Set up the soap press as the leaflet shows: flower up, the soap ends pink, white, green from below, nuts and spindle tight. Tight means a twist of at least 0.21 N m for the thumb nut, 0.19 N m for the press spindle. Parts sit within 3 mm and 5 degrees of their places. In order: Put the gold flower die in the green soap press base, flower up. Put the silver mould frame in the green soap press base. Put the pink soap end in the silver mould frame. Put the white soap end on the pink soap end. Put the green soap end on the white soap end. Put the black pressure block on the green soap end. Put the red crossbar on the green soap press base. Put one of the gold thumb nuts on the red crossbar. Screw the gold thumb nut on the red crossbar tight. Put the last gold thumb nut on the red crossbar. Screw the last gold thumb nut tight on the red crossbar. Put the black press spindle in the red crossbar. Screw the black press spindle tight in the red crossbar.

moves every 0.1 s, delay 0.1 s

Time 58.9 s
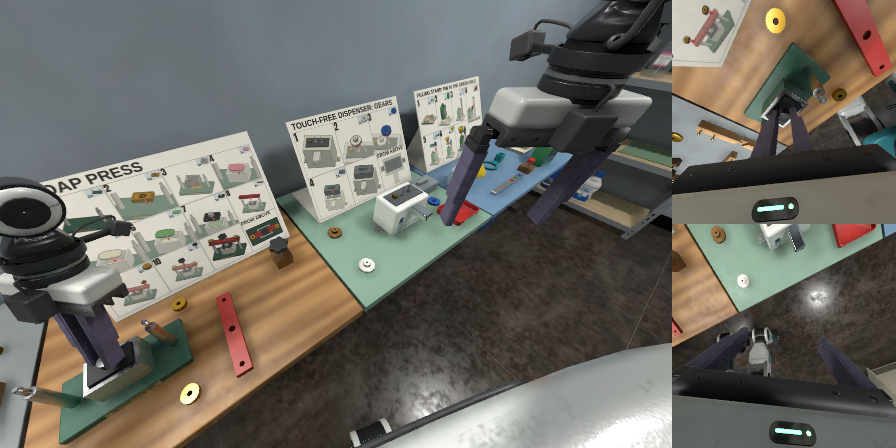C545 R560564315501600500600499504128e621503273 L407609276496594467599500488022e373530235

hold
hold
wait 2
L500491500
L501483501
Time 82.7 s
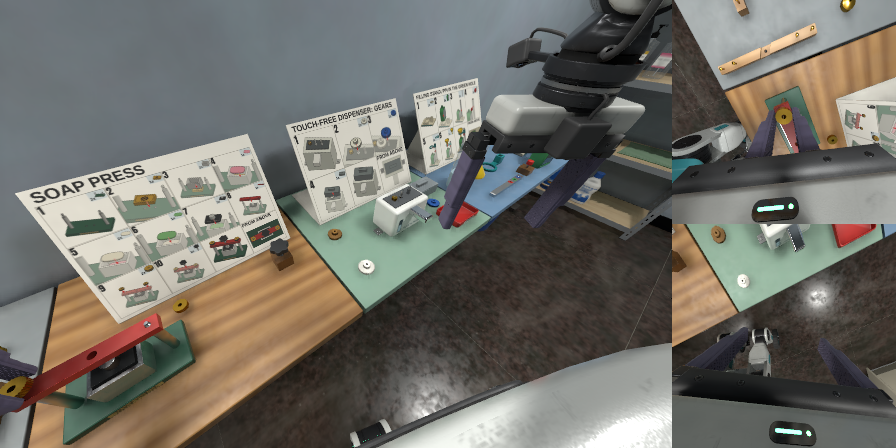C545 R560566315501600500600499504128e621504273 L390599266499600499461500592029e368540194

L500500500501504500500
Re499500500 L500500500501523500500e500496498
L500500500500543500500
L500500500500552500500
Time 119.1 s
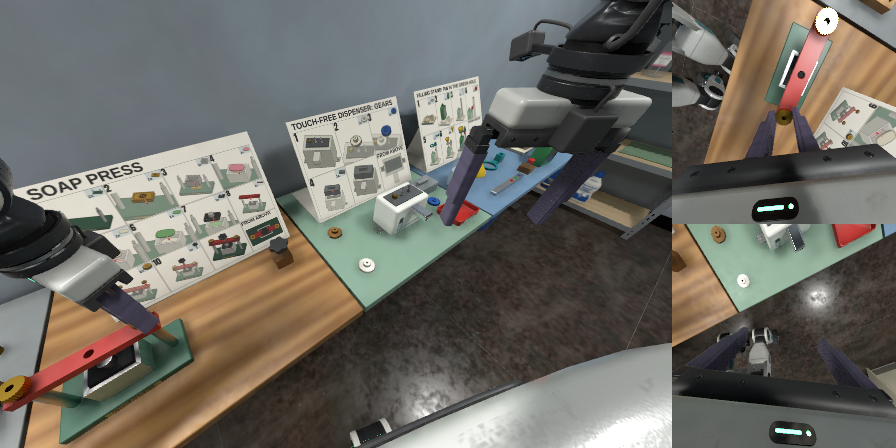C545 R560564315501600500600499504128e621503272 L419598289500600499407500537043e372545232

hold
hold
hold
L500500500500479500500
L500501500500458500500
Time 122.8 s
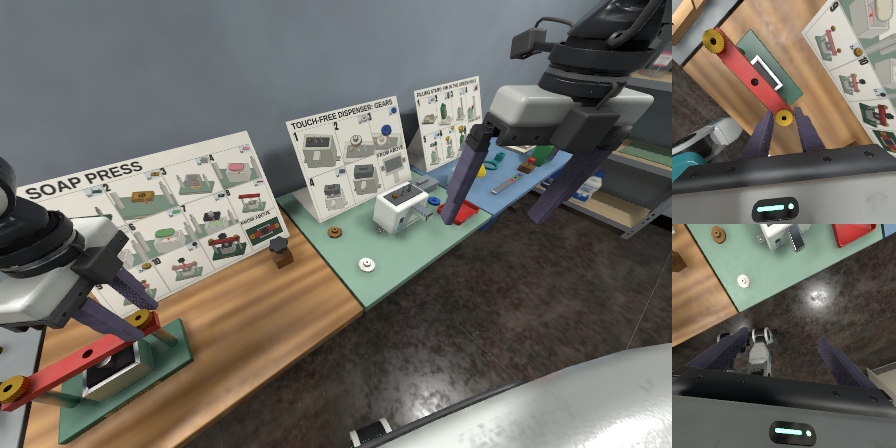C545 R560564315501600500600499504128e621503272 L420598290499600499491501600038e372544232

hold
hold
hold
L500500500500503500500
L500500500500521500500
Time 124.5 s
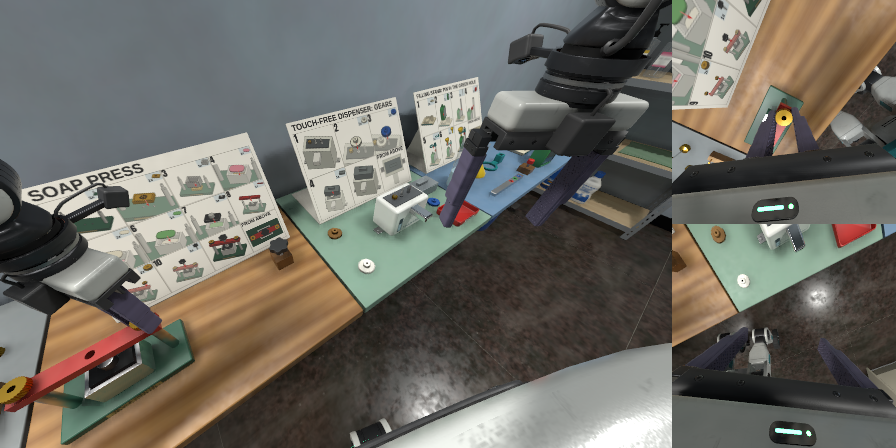C545 R560565315501600500600499504128e621503273 L422599287500600501589500454028e372546232

L499500500500550500500
L499500500500550500500
L499500500500550500500
L499500500500550500500
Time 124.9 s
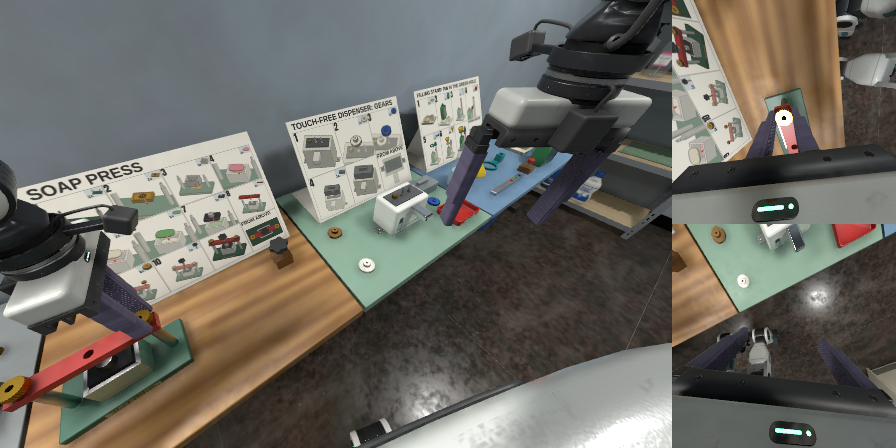C545 R560564315501600500600499504128e621503272 L420598286501600501532500405028e372546232

L499500500500550500500e501498501
L499500500500550500500
L499500500500550500500
L499500500500550500500
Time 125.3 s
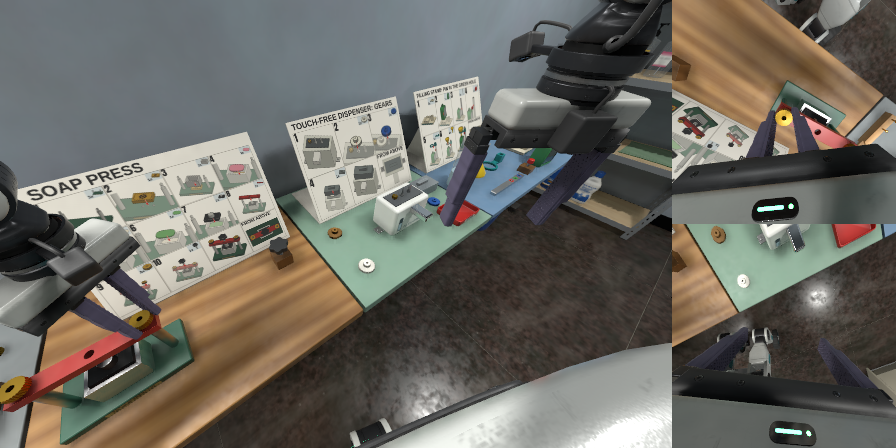C545 R560565315501600500600499504128e621503272 L419599287501600500457501410028e372546232

L499500500500550500500
L499500500500550500500e500498500
L499500500500550500500
L499500500500550500500
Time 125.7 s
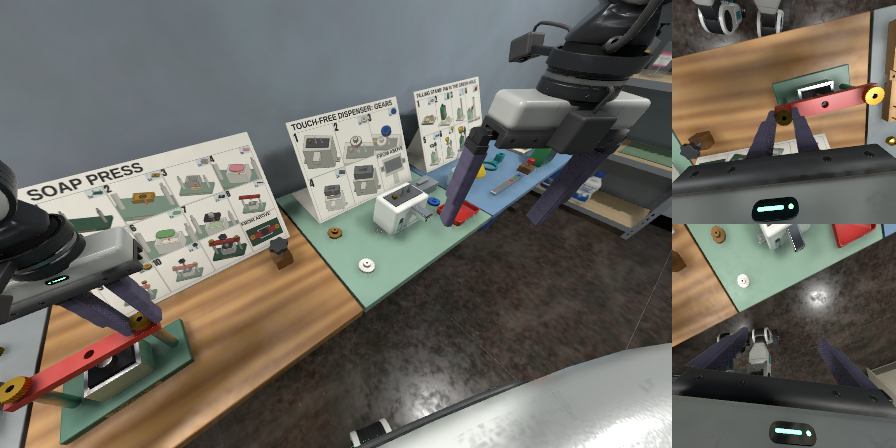C545 R560565315501600500600499504128e621503272 L418599288501600500406501465028e372546232

L499500500500548500500
L500500500500539500500
L500500500500529500514
L499500500500516500510
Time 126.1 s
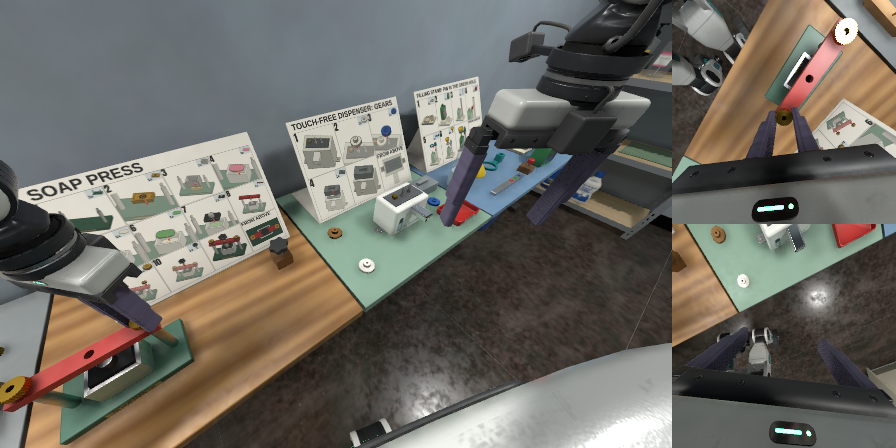C545 R560565315501600500600499504128e621503272 L419599289500600499404500528028e372547232

hold
hold
hold
L500500500500500500500
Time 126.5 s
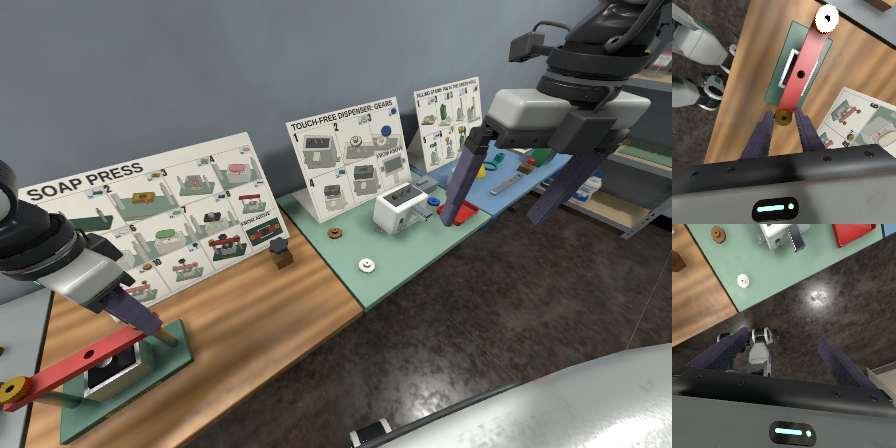C545 R560565315501600500600499504128e621503273 L418599289500600499407500537038e372547232

hold
hold
L500500500500479500500e500496500
L500500499500457500500
L500500499500450500500
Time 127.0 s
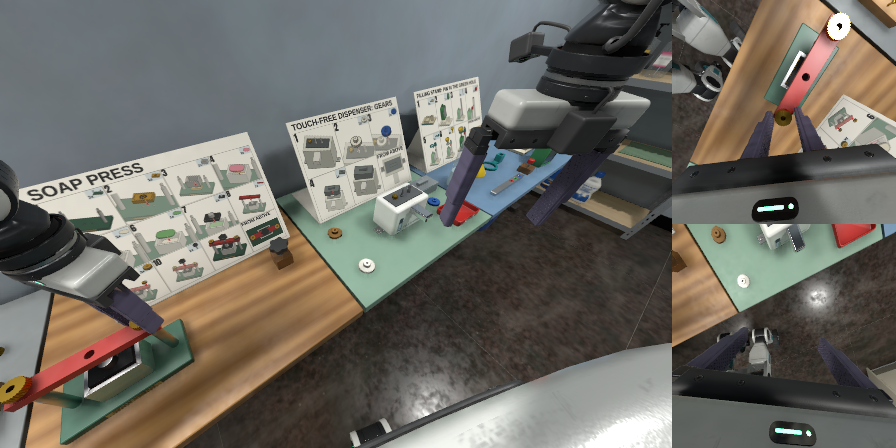C545 R560565315501600500600499504128e621503273 L418599288500600499400500506038e372546232

L501500500500450500500
L500500500500450500500
L500500500500450500500
L500500500500450500500e499497499
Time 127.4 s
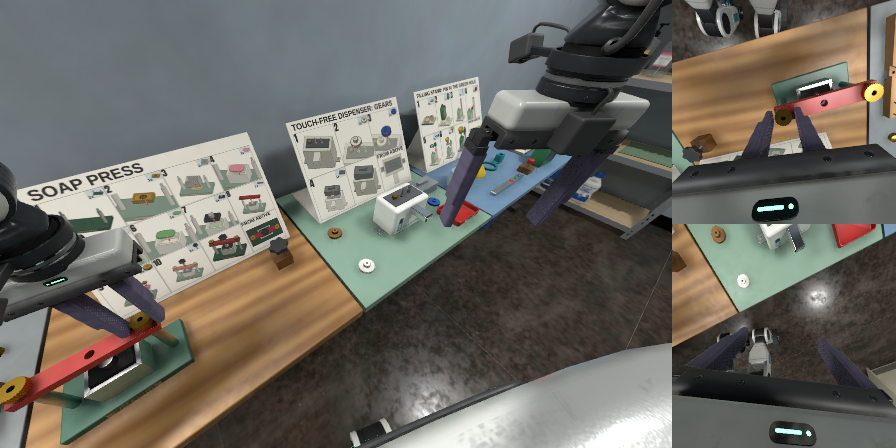C545 R560565315501600500600499504128e621503273 L418599287501600500424500435038e372547232

L501500500500450500500
L501499500500450500500
L500500500500451500500
L500500500500450500500
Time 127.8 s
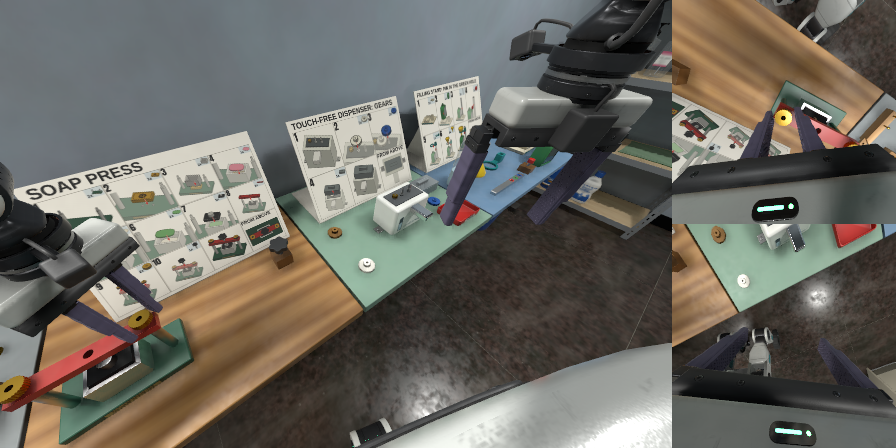C545 R560564315501600500600499504128e621503272 L420598286501600501490501401038e372546232

L500500500500450500500
L500500500500450500500e500498500
L500500500499450500500
L500500500499450500500
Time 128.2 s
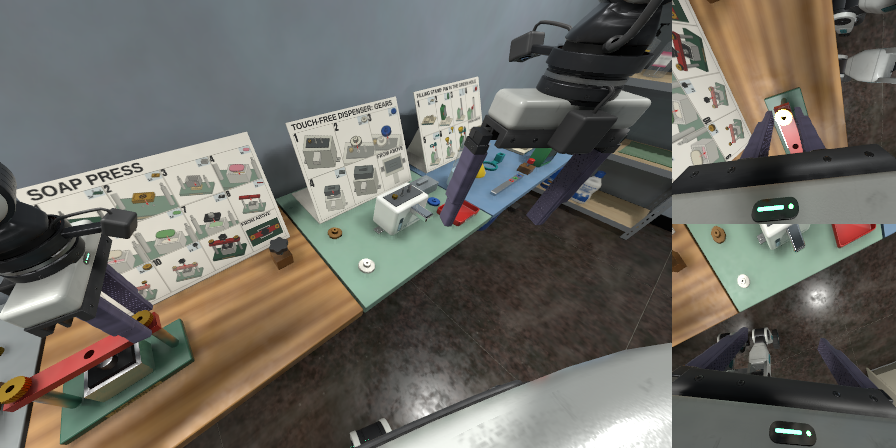C545 R560565316501600500600499504128e621503273 L421599286500600501562500422038e372546232

L500500500500450500500
L500500500500450500500
L500500500500450500500e499498499
L500500500500450500500
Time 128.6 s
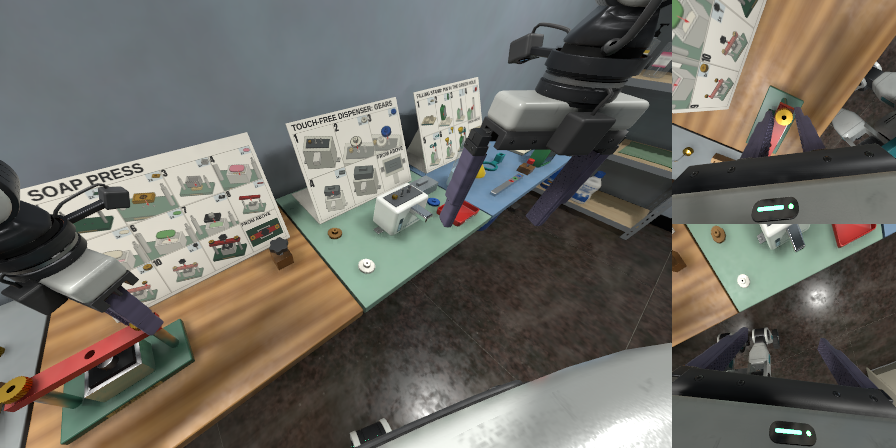C545 R560565315501600500600499504128e621503273 L422599288500600501599500487038e372546232

L500500500500450500500
L500500500500450500500
L500500500500450500500e499498499
L500501500500450500500
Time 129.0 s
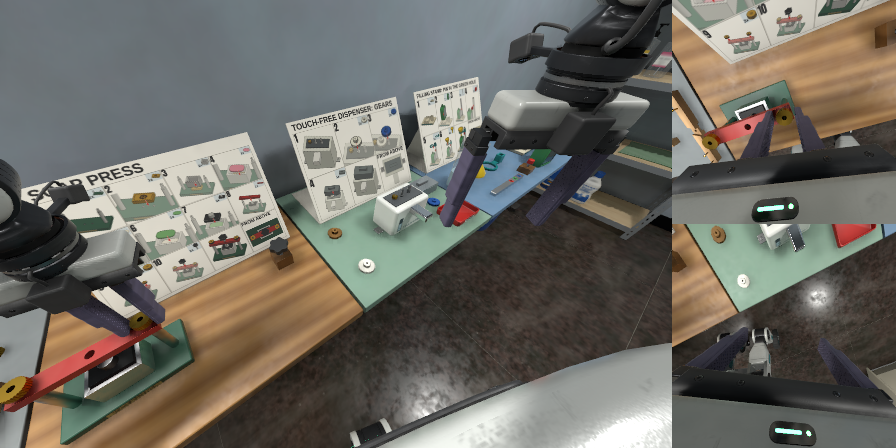C545 R560565315501600500600499504128e621503272 L422599289499600500581501559038e372545232

L500500500500450500500
L500500500500450499500
L500500500500452500500
L500500501500460500500
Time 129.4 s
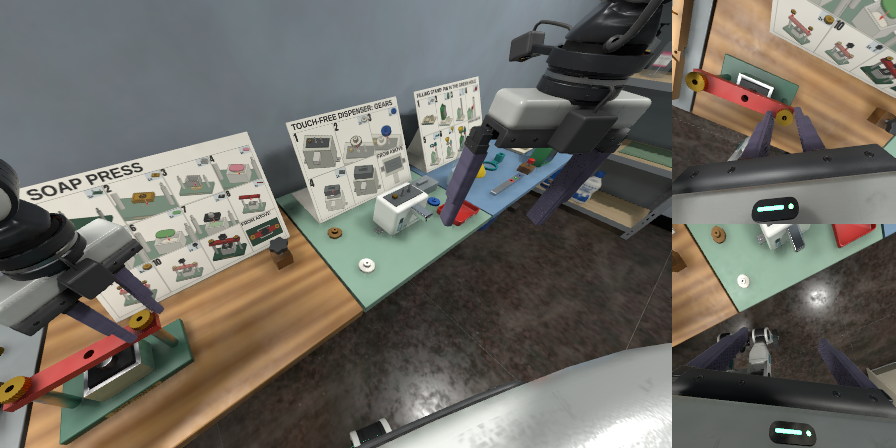C545 R560565315501600500600499504128e621503273 L420599290499600499518501598038e372546232

L500499501500471500500e499497499
L499500500500485500500
L500500500500495500500
hold
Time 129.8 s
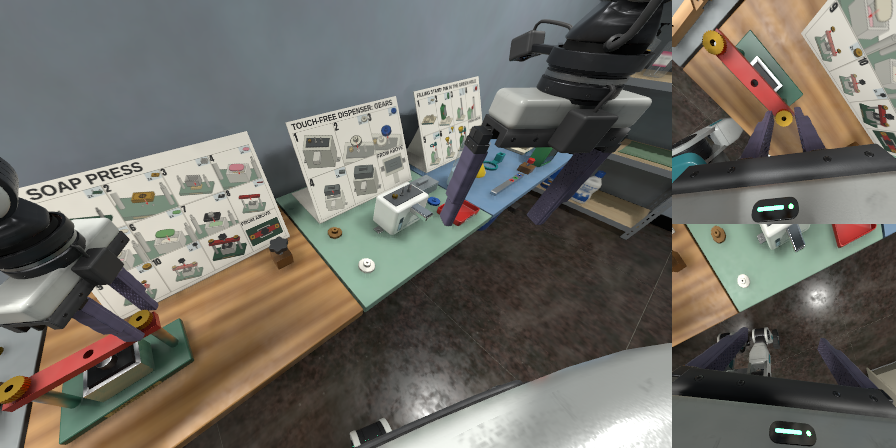C545 R560564315501600500600499504128e621503272 L420598290499600499490501600038e372545232

L500500500500501500462
hold
hold
hold
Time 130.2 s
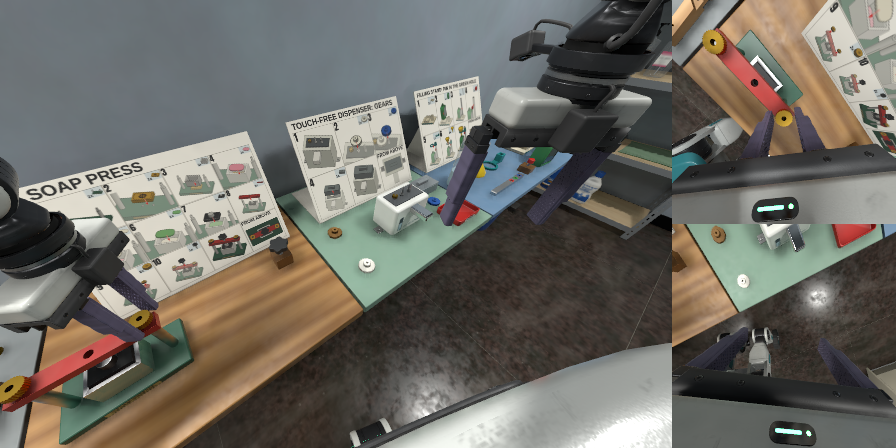C545 R560564315501600500600499504128e621503272 L420598290499600499491501600029e372545232

hold
hold
L500500500500503500500
L500500500500521500500
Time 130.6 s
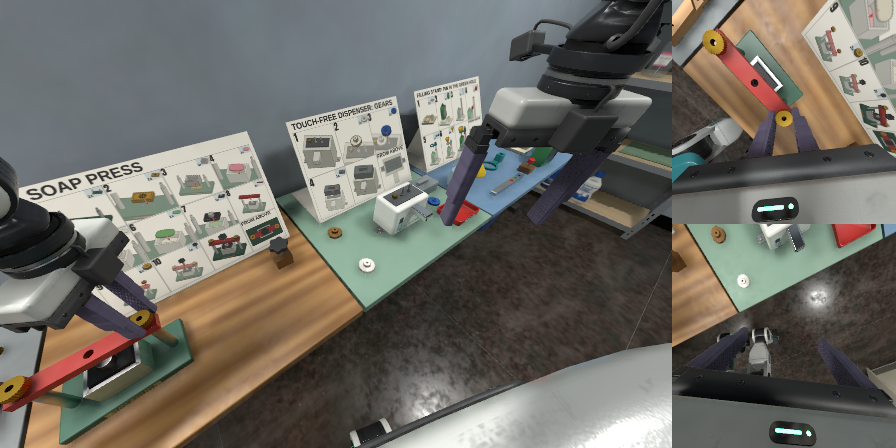C545 R560564315501600500600499504128e621503272 L420598290499600499493501600029e372545232

L500500500500540500500
L500500500500548500500
L500500500500550500500
L500501500500550500500e500498500
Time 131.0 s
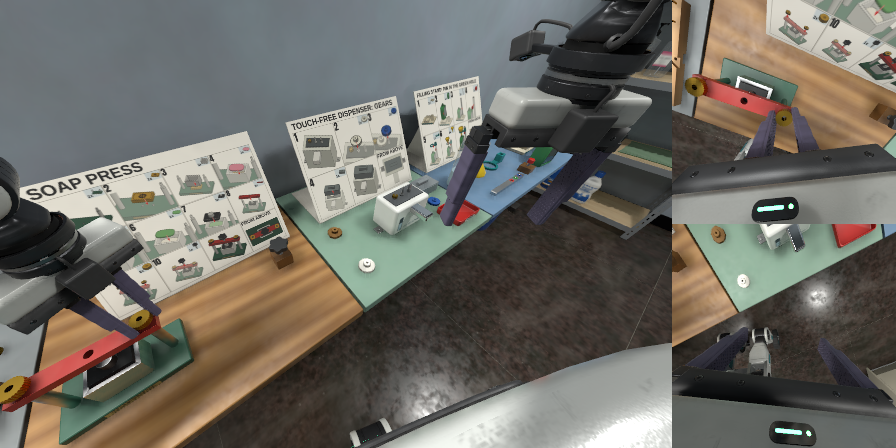C545 R560564315501600500600499504128e621503272 L421598289499600500557501582029e372546233

L500501499500550500500
L500501499500550499500
L500501499500550500500
L500501499500550500500
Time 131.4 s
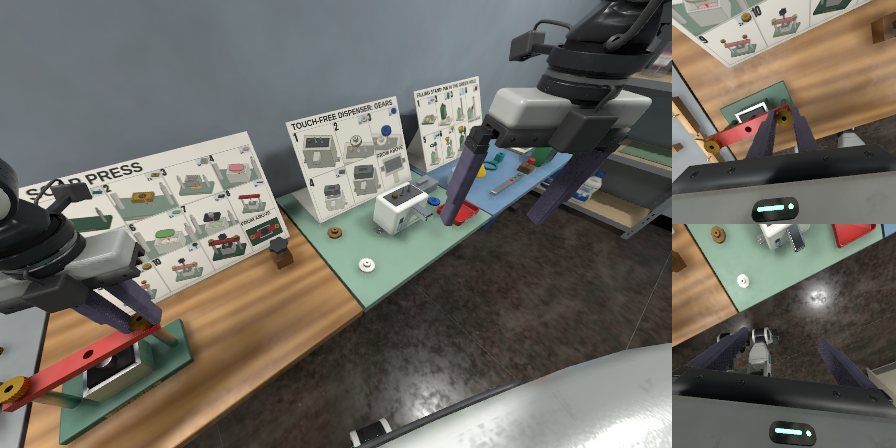C545 R560564315501600500600499504128e621503272 L422598288500600501598500520029e372545232

L500500499499550500500
L500500499499550500500e499498499
L499500499500550500500
L499500499500550500500
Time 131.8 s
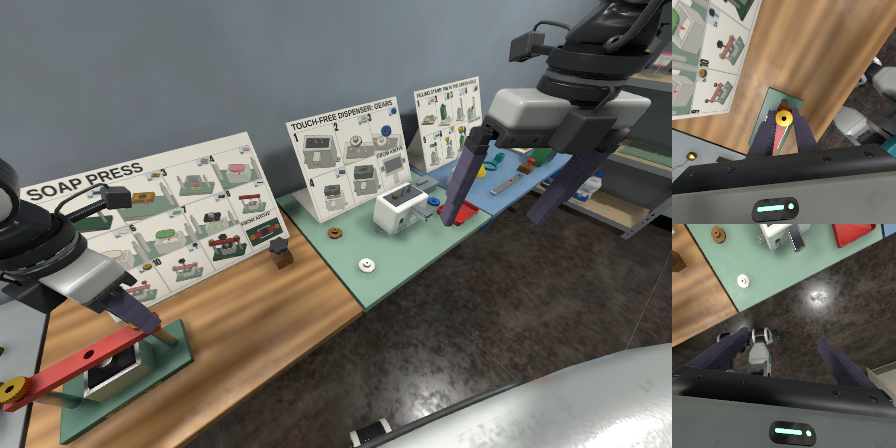C545 R560565315501600500600499504128e621503272 L422599287500600501584500446029e372546232

L499500499500550501500
L499500499500550501500
L499500499500550500500
L499500499500550500500e499499498
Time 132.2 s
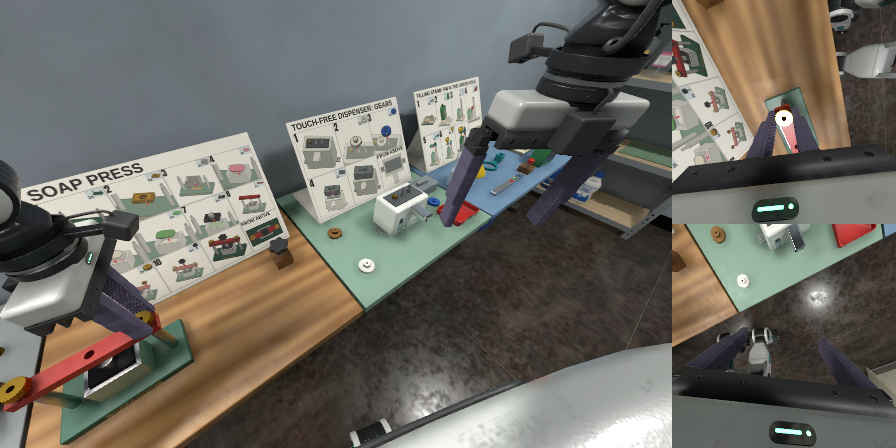C545 R560565315501600500600499504128e621503272 L421599286501600500523500403029e372546232

L499500499500550500500
L499500500500550500500
L499500500500550500500
L498500500501550500500
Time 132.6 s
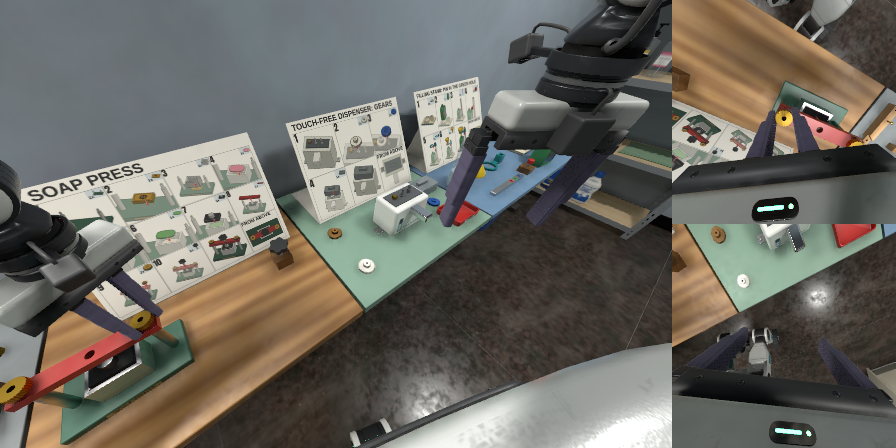C545 R560565315501600500600499504128e621503273 L419599287501600500449500414029e372547232

L498500500501550500500e500497499
L498500500500550500500
L499500500500550500500
L499500500501550500500
